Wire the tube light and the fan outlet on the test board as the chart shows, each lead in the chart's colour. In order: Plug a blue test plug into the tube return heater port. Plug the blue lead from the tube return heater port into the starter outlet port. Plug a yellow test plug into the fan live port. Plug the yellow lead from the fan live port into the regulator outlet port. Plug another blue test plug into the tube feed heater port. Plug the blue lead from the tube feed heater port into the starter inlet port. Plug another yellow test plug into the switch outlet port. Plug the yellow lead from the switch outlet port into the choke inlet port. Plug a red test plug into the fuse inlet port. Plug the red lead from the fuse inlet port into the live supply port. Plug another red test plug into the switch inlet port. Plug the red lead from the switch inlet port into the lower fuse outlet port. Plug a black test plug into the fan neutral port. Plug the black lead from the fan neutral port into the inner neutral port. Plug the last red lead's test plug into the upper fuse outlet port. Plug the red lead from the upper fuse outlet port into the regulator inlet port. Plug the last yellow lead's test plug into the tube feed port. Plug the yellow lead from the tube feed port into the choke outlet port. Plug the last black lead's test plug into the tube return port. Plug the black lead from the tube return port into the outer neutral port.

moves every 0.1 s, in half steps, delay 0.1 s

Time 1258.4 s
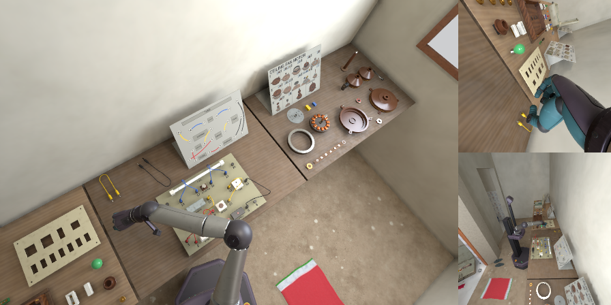C566 R404790294469587539422500438008t518530606i518564608m506544574r490540566l479539559e521716270

R454538565
R447546575
R446552577
R446556577
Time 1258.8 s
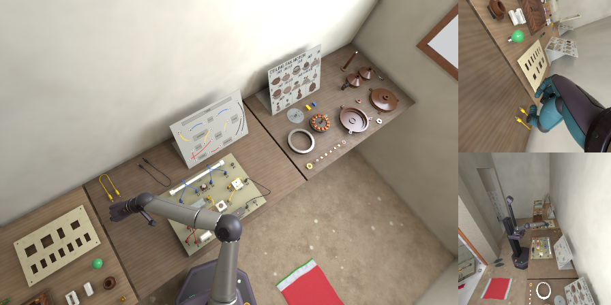C566 R396797305469587539422500438008t518530606i518564608m506544574r490540566l479539559e512726277

R448558577
R450560576
R451562573
R453564572
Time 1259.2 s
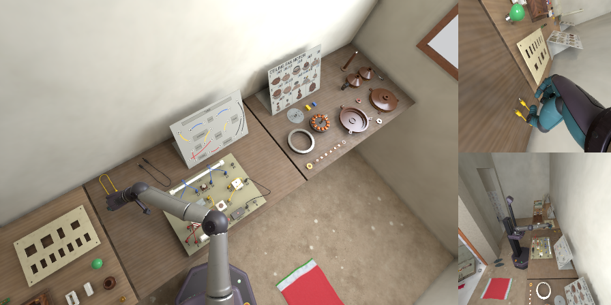C566 R387807318469587539422500438008t518530606i518564608m506544574r490540566l479539559e500739281

R454564570
R457560562
R464554553
R471540539
